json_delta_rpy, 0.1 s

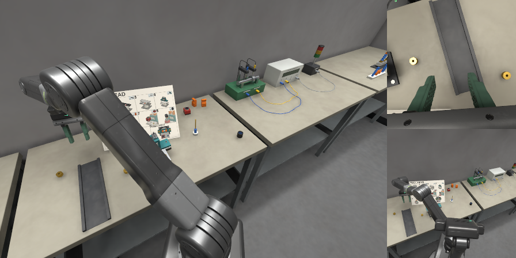R 334 547 223, -34 -16 -93, -43 90 0, 48. Base. Camera -87 15 736, 72 10 -68, 14 -99 0

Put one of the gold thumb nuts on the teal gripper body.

{"arm": {"position": {"x": -5.7, "y": 15.3, "z": -7.0}, "rotation": {"roll": 0.9, "pitch": -1.3, "yaw": 3.6}}}
